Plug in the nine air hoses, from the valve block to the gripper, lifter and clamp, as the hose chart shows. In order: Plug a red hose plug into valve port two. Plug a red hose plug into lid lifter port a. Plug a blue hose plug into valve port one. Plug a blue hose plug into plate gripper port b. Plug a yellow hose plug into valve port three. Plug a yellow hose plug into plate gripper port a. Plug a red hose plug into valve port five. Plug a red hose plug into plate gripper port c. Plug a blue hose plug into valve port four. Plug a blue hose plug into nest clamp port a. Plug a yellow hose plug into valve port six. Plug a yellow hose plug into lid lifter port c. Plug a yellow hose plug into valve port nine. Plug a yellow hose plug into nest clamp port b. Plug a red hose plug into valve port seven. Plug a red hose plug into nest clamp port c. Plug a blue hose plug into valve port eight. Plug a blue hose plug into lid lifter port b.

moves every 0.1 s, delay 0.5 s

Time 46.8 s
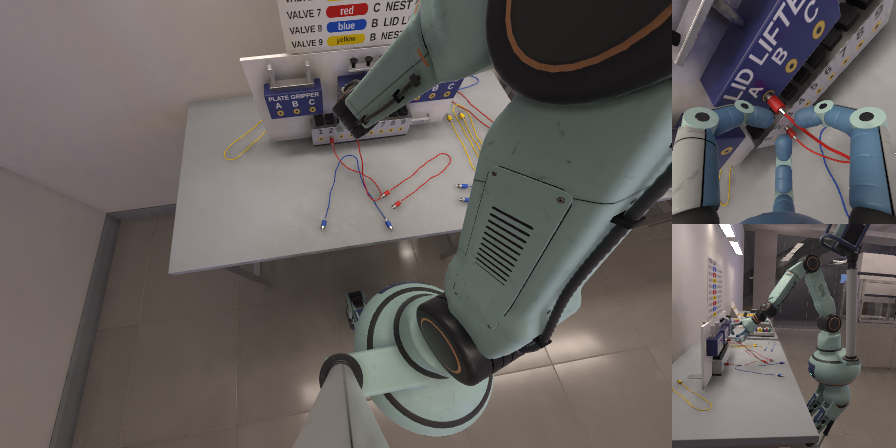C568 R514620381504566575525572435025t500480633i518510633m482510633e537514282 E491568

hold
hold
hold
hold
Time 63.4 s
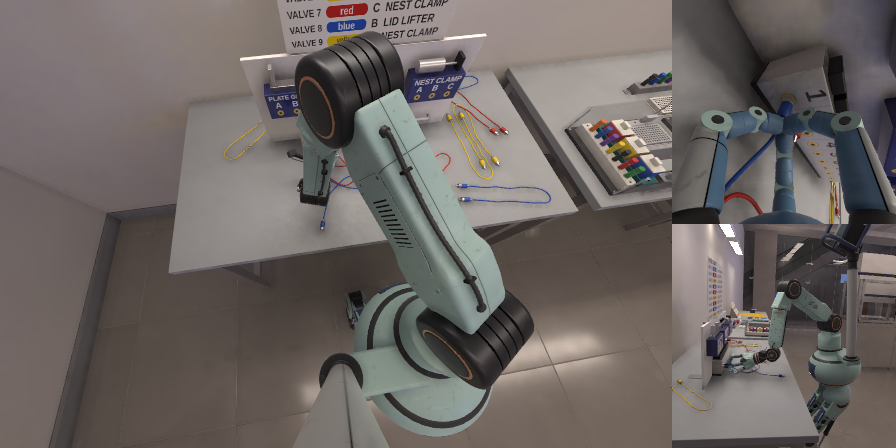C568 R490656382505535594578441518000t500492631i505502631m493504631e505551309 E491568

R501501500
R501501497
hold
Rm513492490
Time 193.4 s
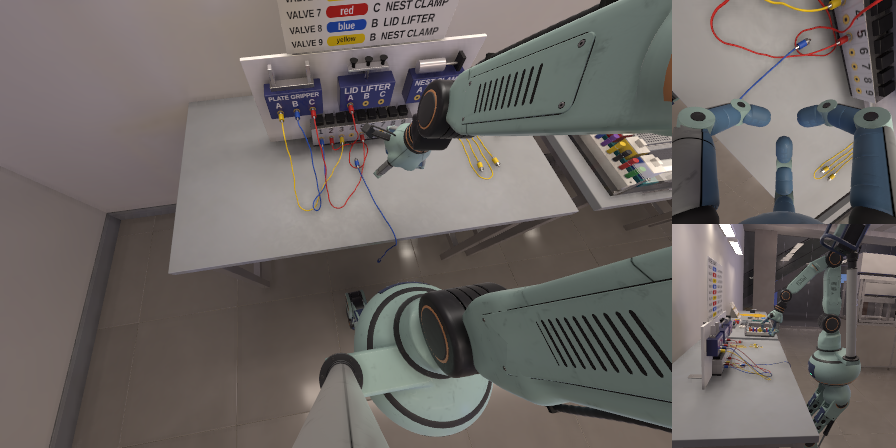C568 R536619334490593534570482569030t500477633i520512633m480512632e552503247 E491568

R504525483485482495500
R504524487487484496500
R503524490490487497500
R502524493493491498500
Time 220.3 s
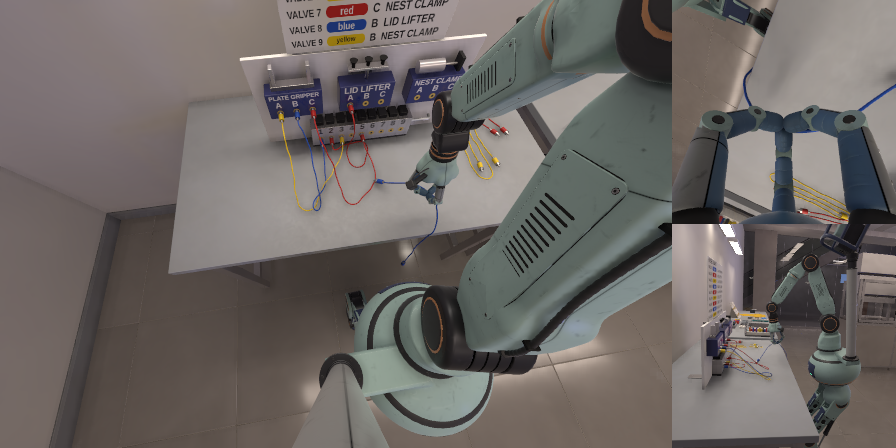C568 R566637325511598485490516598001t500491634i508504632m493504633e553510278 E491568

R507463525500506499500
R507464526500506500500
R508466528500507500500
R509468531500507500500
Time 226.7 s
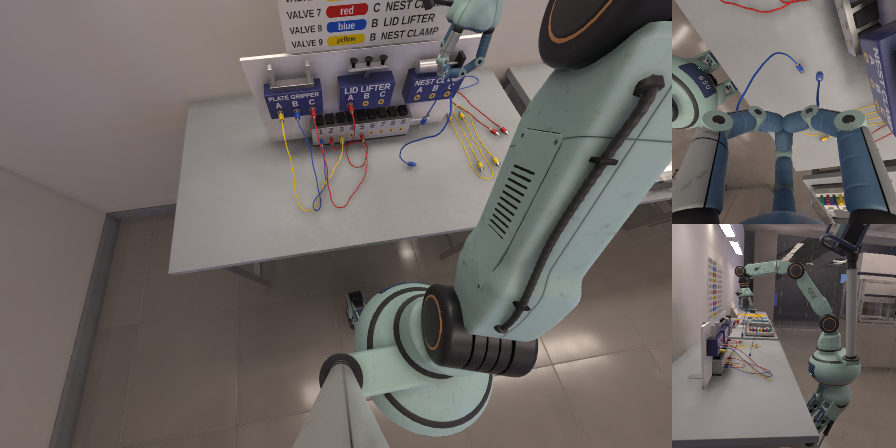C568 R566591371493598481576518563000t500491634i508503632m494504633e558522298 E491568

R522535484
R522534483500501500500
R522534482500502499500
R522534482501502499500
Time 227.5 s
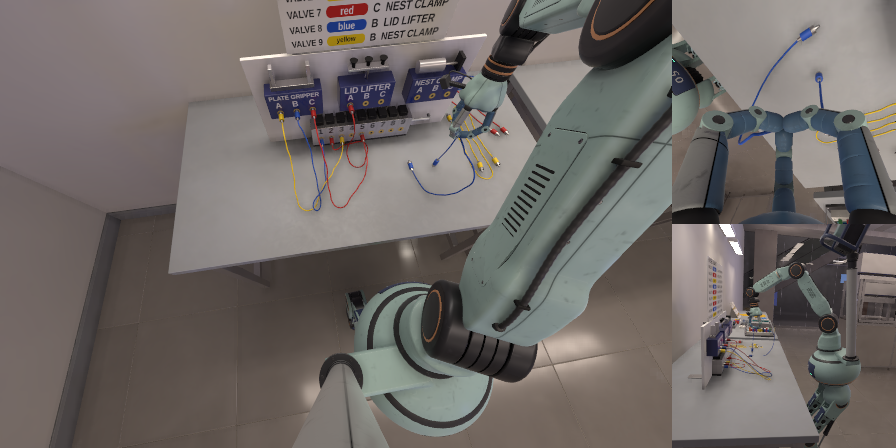C568 R585622357492598481579518559000t500491634i508503632m494504633e565521296 E491568

R520532482500502499500
R519531483
R516528487500501500500
R512523490500501500500
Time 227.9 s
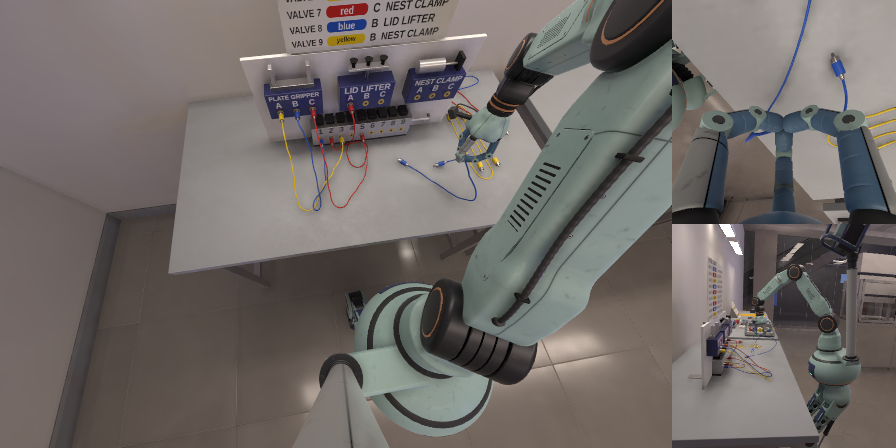C568 R595637350491598482581518556000t500491634i508503632m494504633e571524298 E491568

R508518494
R504514497
R501507499
hold
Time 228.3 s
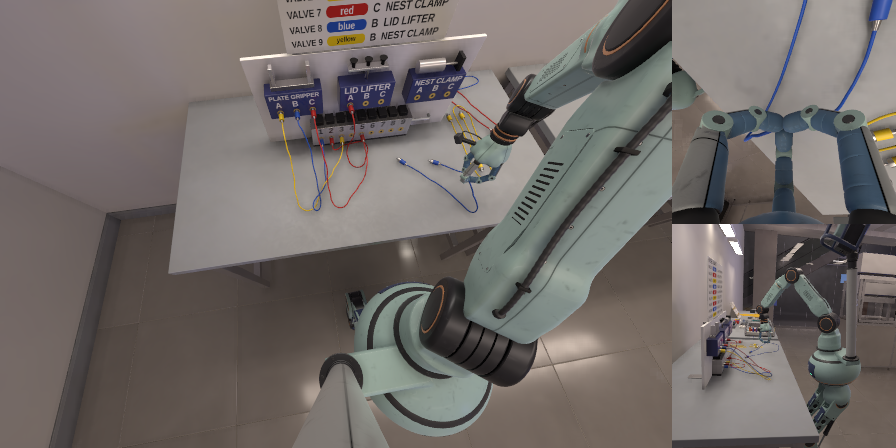C568 R604651342491598482582517554000t500491634i508503632m494504633e578528301 E491568

hold
hold
R500502500t500508494
R500503500t500500496i497500497m503499495
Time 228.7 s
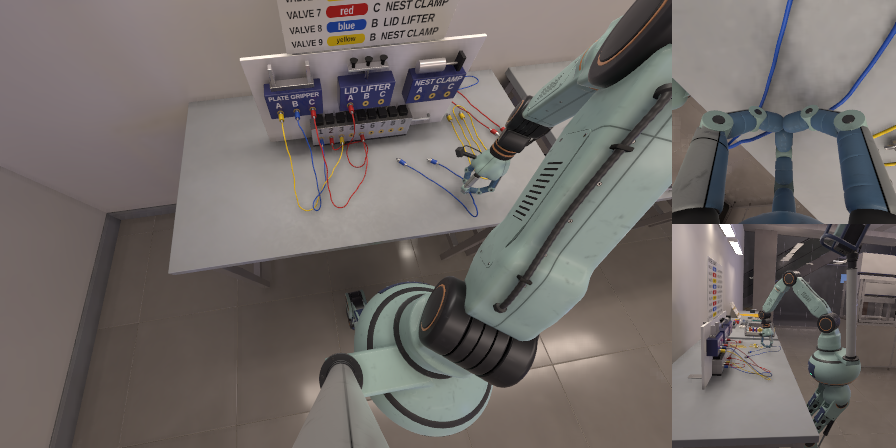C568 R608660339491598482583518554000t500491634i507503632m494504633e582532304 E491568

R500503500t500487500i510507500m489506499
Rt500478499i519513501m480512499
R500501500t500479501i521513502m479512501
R500500500i514509501m486508501
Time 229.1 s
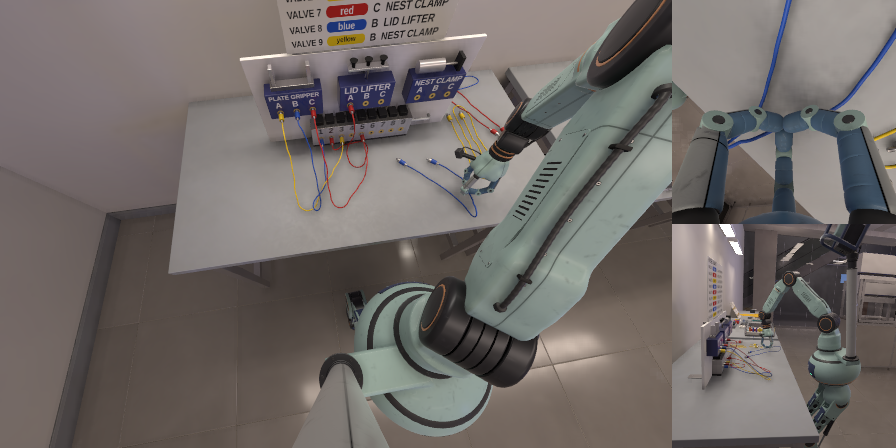C568 R608660339491598482583517554000t500491634i507503632m494504633e582533304 E491568

R500499500t500496500i506503500
R500496500m499501500
R500490500500501500500
R500485500
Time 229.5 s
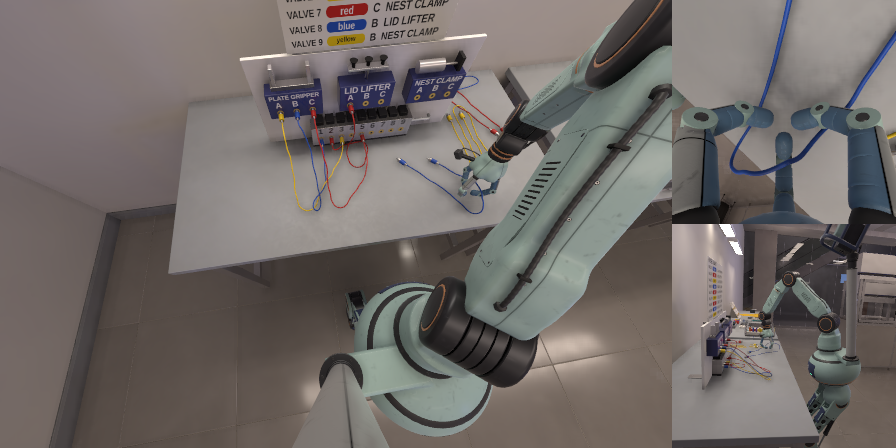C568 R608661339491598482583517554029t500475633i519511632m481511632e582533304 E491568

R500480500
R500478500
R501486500
hold
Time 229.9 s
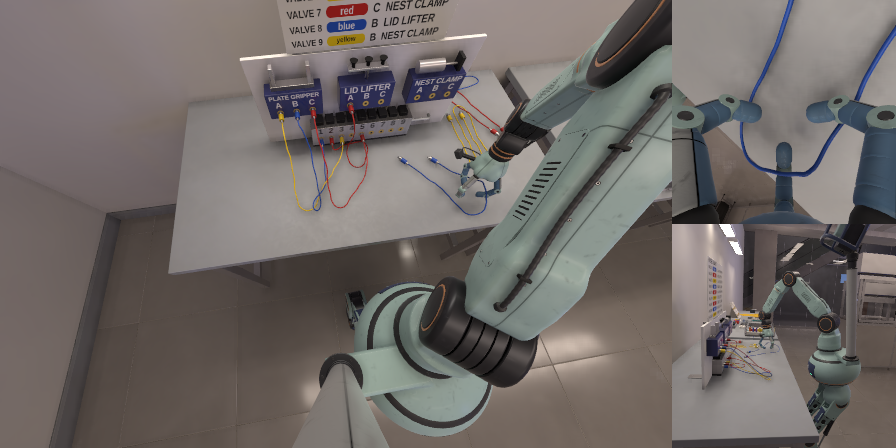C568 R608660339491598482583517554048t500468633i528516632m472516633e582533304 E491568

R500500500
hold
hold
hold
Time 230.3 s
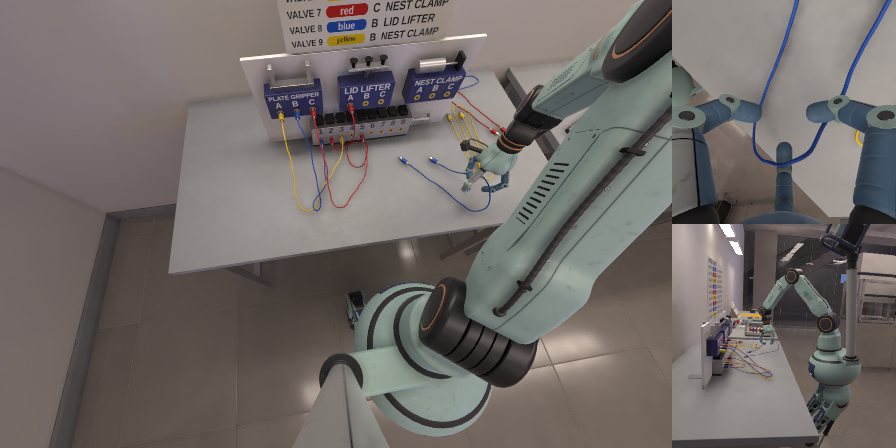C568 R608652339491598482583517553048t500468633i528516632m472516633e580528300 E491568

hold
hold
hold
hold
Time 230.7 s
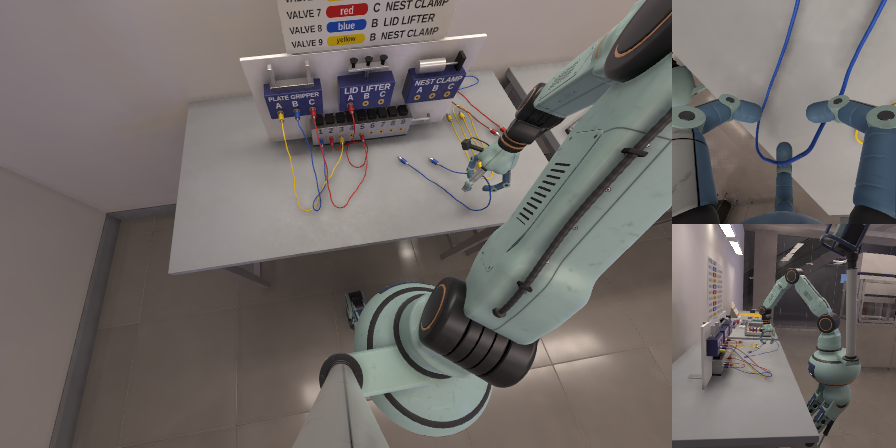C568 R608651339491598482583517553048t500468633i528516632m472516633e579528300 E491568

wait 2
R503500498t500499502i505503507m494503507
R507500495t500495509i507505511m492504511
R510500492t500491511i507505511m492504510
R511500491i504502506
R510500492t500496503
R509500493t500498501
R506500494t500500499
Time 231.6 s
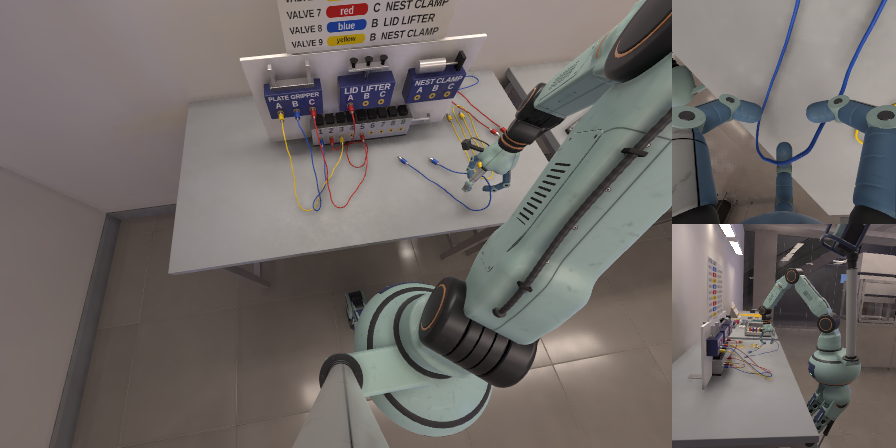C568 R608651338491598482583517553050t500468633i529516634m471517634e580528300 E491568

R504500496t500499500
hold
R501500500
hold
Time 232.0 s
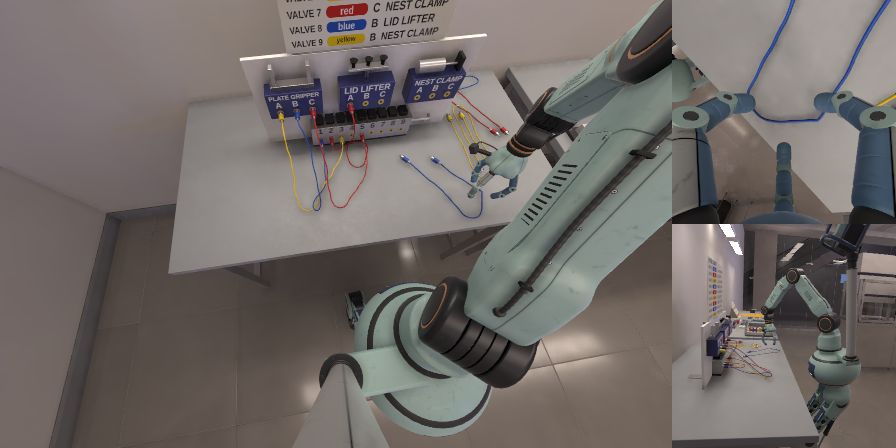C568 R613651335491598482583517553067t500459644i536521645m463521644e582528298 E491568

hold
hold
hold
hold
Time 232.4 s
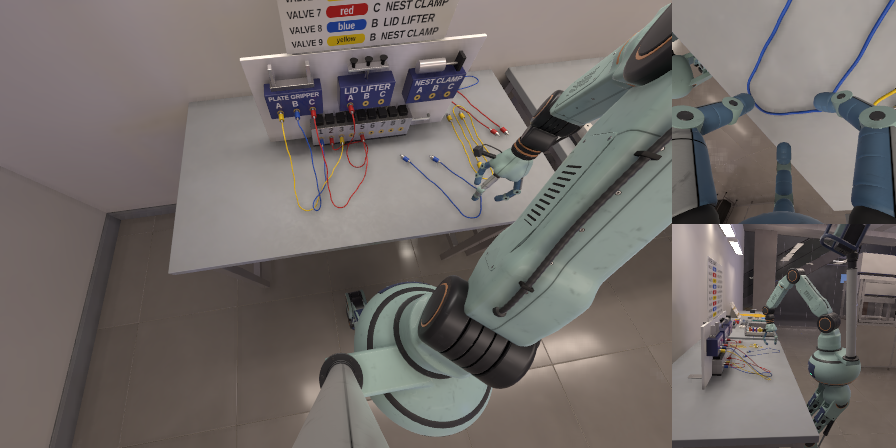C568 R615651333491598482583517553068t500458644i537521645m463521644e583527297 E491568

hold
R491501504501502502500t500502497i498499497m502499497
R482502508502504503500t500507494i490494488m511494488
R474503512503507505500t500511489i490495489
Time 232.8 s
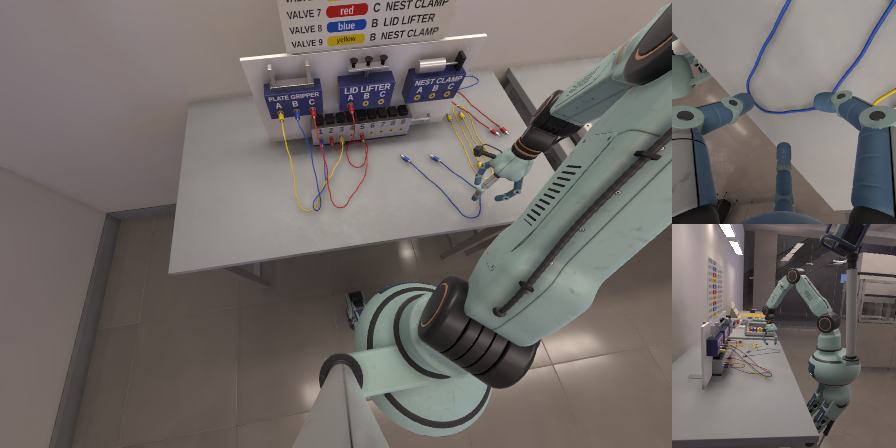C568 R615651333491598482583517553068t500458644i537521645m463521644e583527298 E491568

R467503515504509507500t500511491i491495492m510495492
R458502518505511508500t500507494i492496497m508495497
R453501520505513509500t500504498i494497499m505497499
R450500521504514510500t500503500m504498500
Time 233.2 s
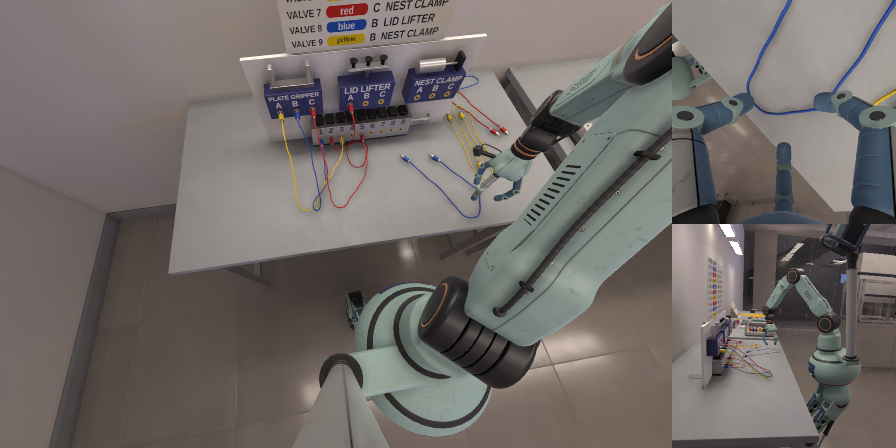C568 R613652334490598483583518552067t500459644i536520644m464521644e582528298 E491568

R449500522504515511500t500505500i498499500
R449498521504516512500t500498500i496497499m504498499
R449497521503516512500t500503500i500499500m500499500
R449495520502517512500t500502498i497498498m503498498
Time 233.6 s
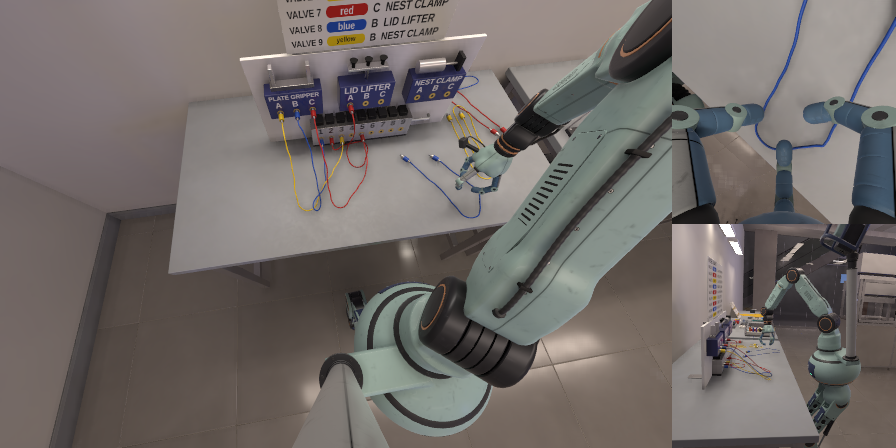C568 R599653340479597490588523542040t500471633i524514633m476514633e579527299 E491568

R449494519502518513500t500503500i501501501m499500501
R449493519501519513500t500501500i501501501
R450493518500519513500i502501501m498501501
R451492517500520514500
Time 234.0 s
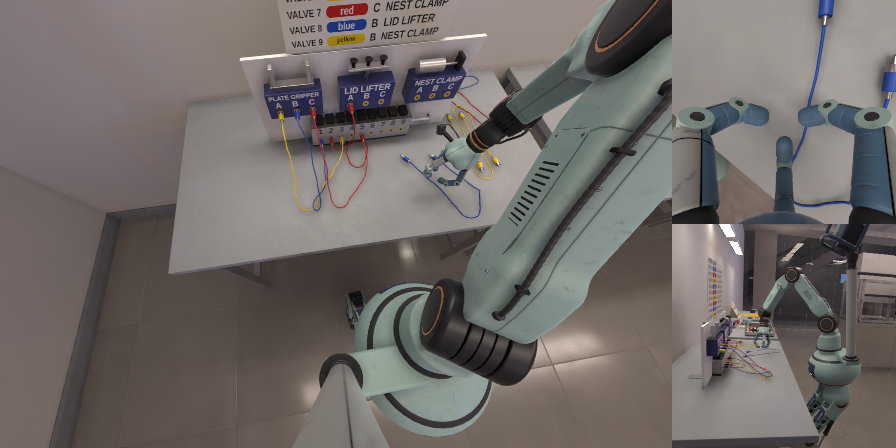C568 R577653350464593502591535524031t500475633i520512633m480512632e573527301 E491568

R454491516499521513500
R460494514498518512500
R465498512498516511500
R471504510498512508500
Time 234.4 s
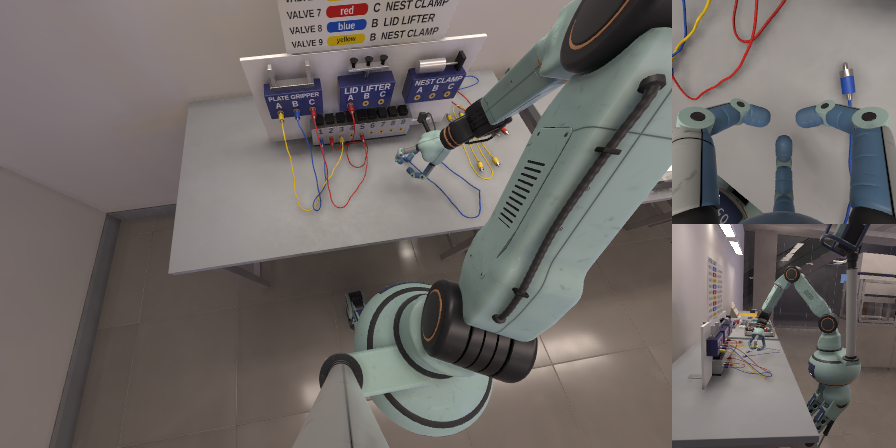C568 R554650359450586515587550501029t500477632i519511633m481511632e567526302 E491568

R477508508498509506500
R484510506499506504500
R490509504500503502500
R495505502
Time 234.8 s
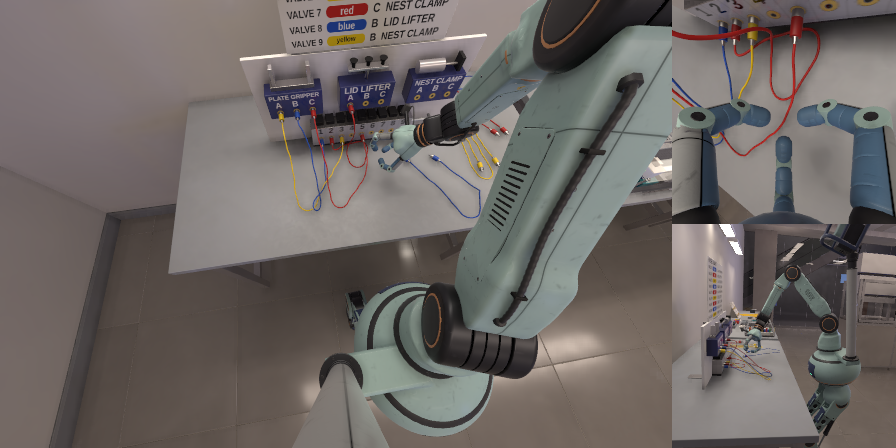C568 R534646366442576528573565477030t500477633i520511633m480511633e560526303 E491568

hold
hold
hold
Rt500503502i499500502m501500502
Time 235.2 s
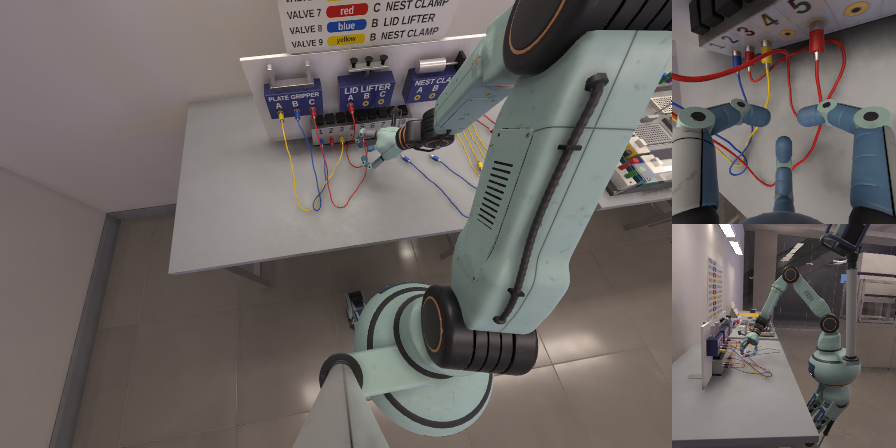C568 R523649370439571535562570465030t500477633i520511633m480511633e556529306 E491568

Rt500517506i499501510m500500510
Rt500535507i494500518m504497518
Rt500547498i493500519m505496519
Rt500540491
Rt500522491
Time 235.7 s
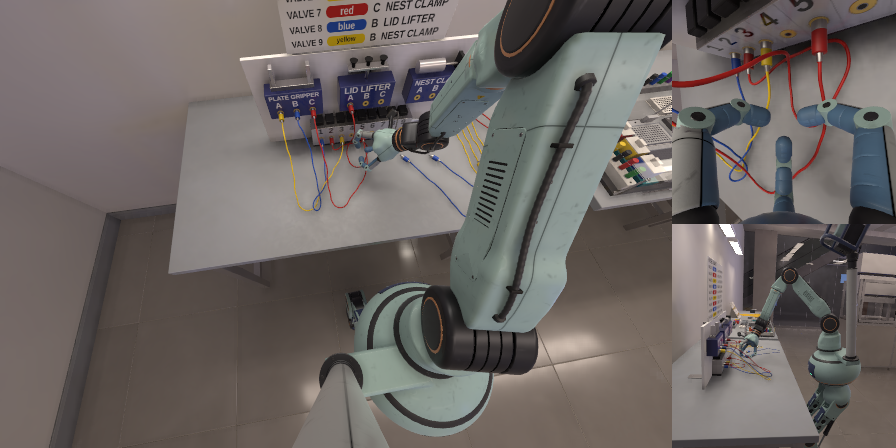C568 R522651371439571535561570465030t500477633i520511633m480511633e555530307 E491568

Ri495498500m504497500
Rt500499500i496498499m503498499
Rt500496503i493495491m507496491
Rt500482510i496495476m504498476
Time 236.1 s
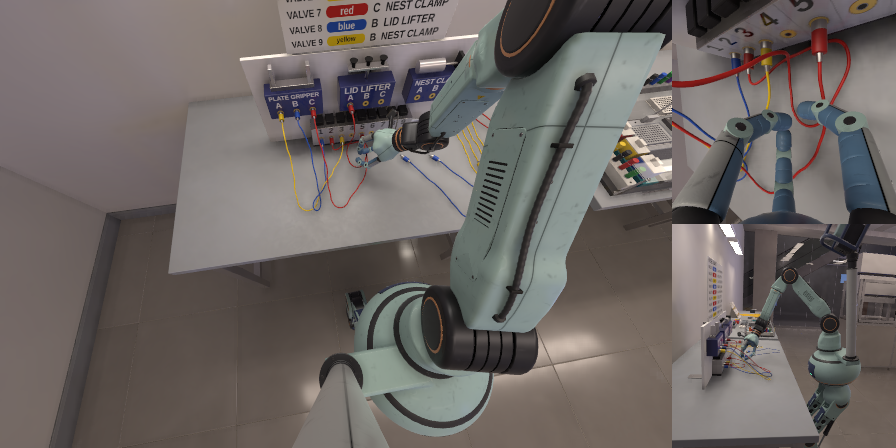C568 R522651371439571535561570465021t500509641i519514651m480511651e555530307 E491568

Rt500475512i503498461m499502461
Ri511503463m491506463
Rt500483509m494506478
Rt500490505i501503489m499503487
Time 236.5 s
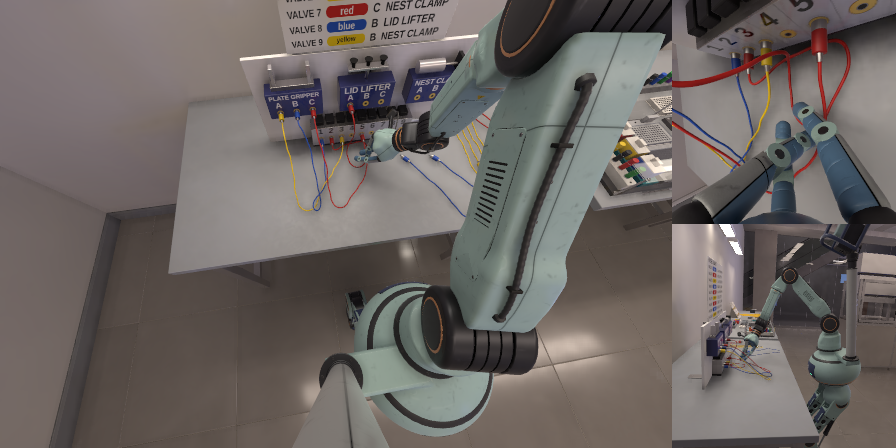C568 R522651371439571535561570465027t500530632i513512655m485508655e555530307 E491568

Rt500493503i502502496m498502496
Rm499501497
R499504502
R498512504500501500500
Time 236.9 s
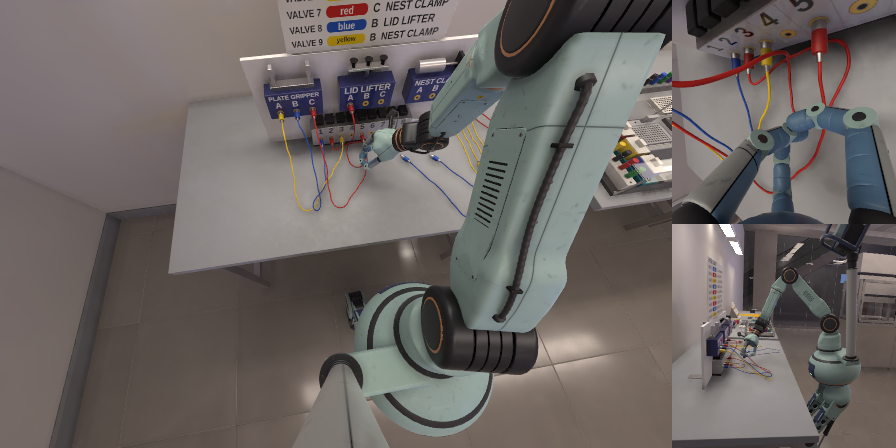C568 R522651371439571535561570465016t500516639i515506623m485506622e555530307 E491568

R496518506
R496520506
R497517505
R499513502
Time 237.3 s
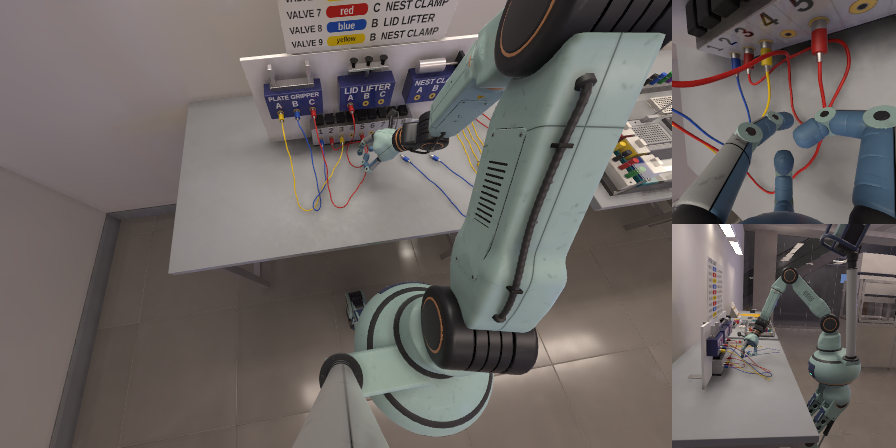C568 R522651371439571535561570465010t500502646i516509609m484509609e555530307 E491568

R500510500
R501507500
R500504500
R500502500
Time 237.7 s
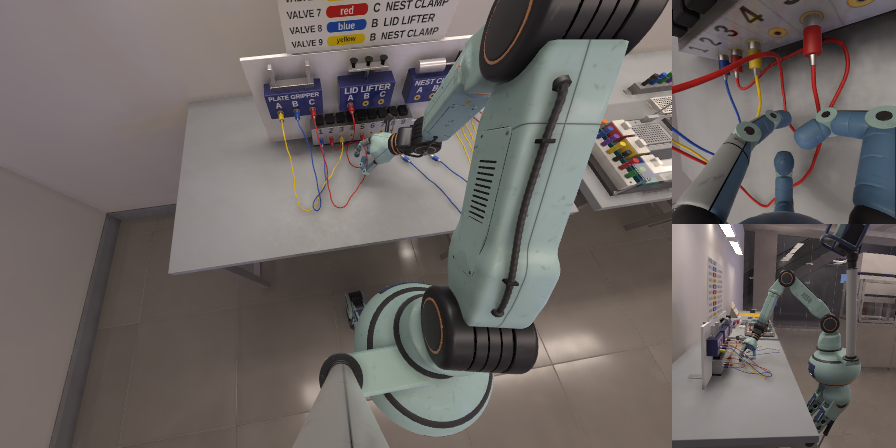C568 R521657373439571536561570464010t500500647i517510608m484509608e555535312 E491568

hold
hold
hold
hold
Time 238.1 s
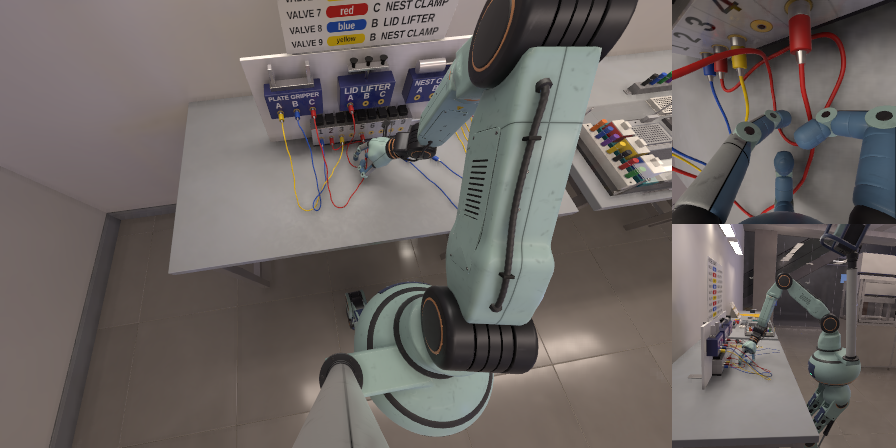C568 R520662373439571536561570464010t500500647i517510608m484509608e555539315 E491568

R500501500
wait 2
R500500498
R499500493
R497500486
R495500479
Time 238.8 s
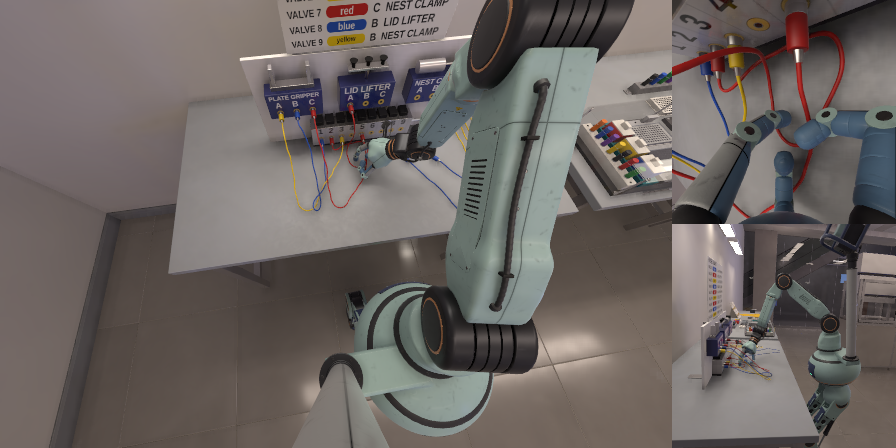C568 R520663373439571536561570464010t500500647i517510608m484509608e555539316 E491568

R493500471
R492500463500500501500
R491500459
R490500460
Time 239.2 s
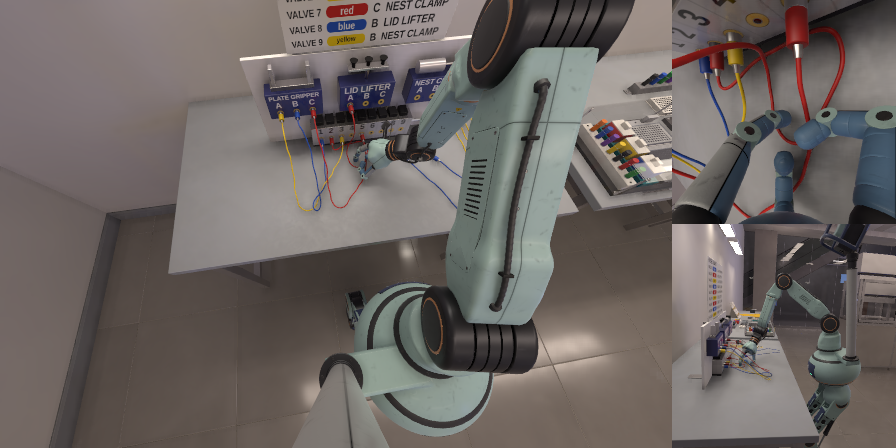C568 R520663372439571536561570464010t500500647i517510608m484509608e555539315 E491568

R491500464
R492501469
R494500476
R496500483
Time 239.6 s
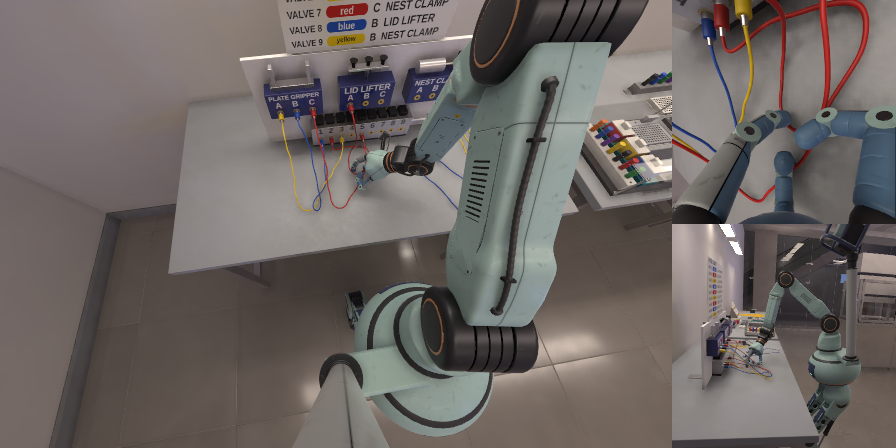C568 R517663360439571536561571464010t500500647i517510608m484509608e553535313 E491568

R497500489
hold
hold
hold
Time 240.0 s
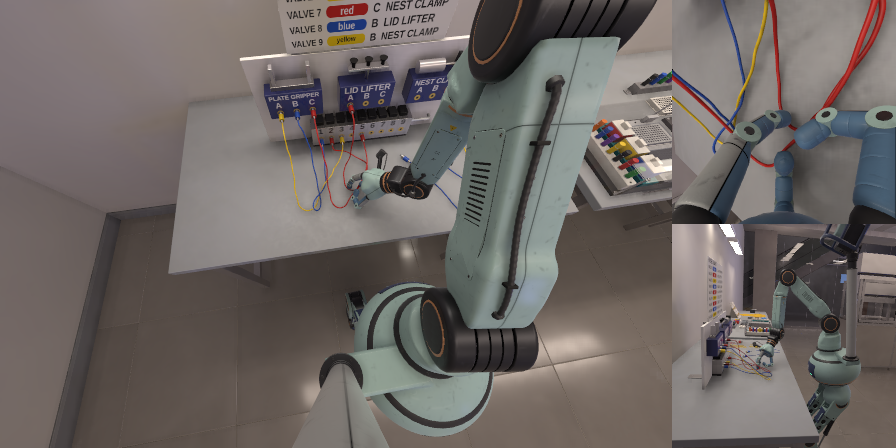C568 R514663344439570537561571464010t500500647i517510608m484509608e550533310 E491568

hold
R500494500
R500488500
R500479499
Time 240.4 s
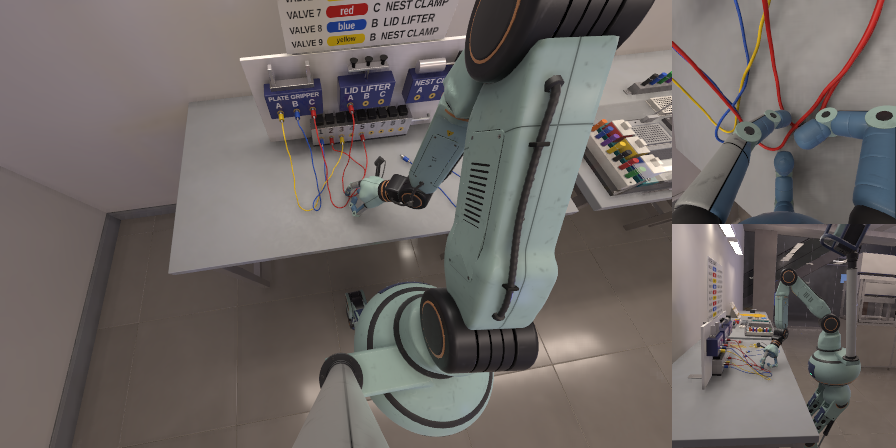C568 R512663339439570536561571464010t500500647i517510608m484509608e549532310 E491568

R500472500
R500469500
R500470500
R500474500
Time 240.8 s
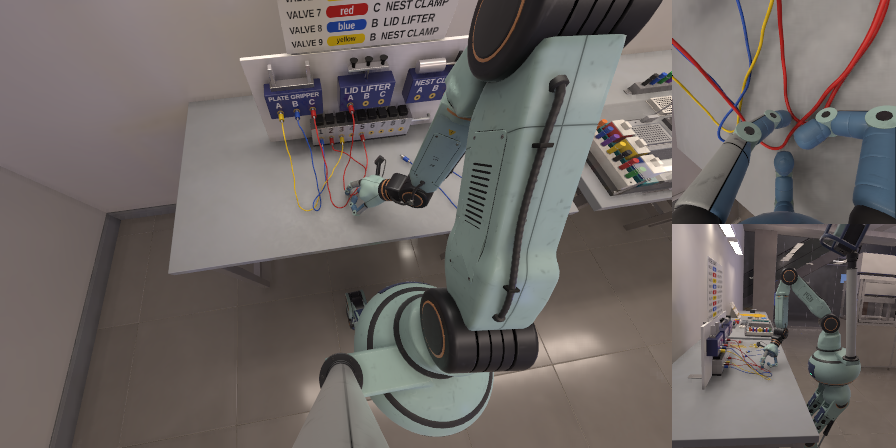C568 R512661339439571536561571464010t500500647i517510608m484509608e549531309 E491568

R500480500
R500489500
R500496500
hold
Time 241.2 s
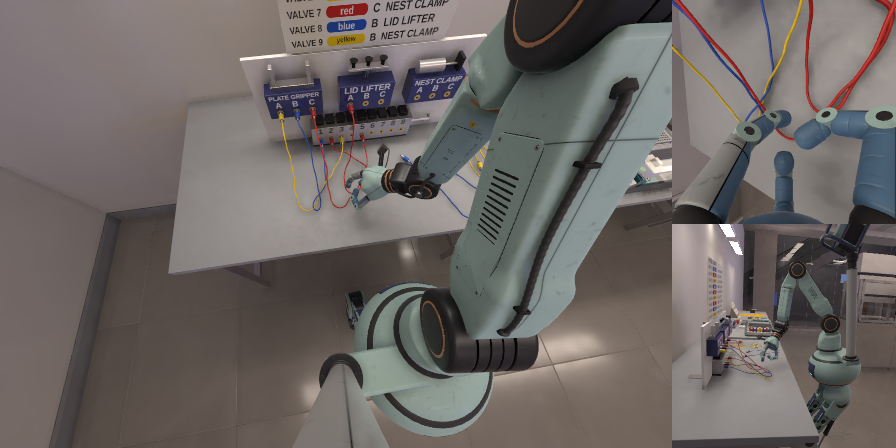C568 R512649339439570536561571464010t500500647i517510608m484509608e550522298 E491568

hold
Rt500499500i500500501m500500501
Rt500488504i503502511m497502511
Rt500465508i517510531m482510531
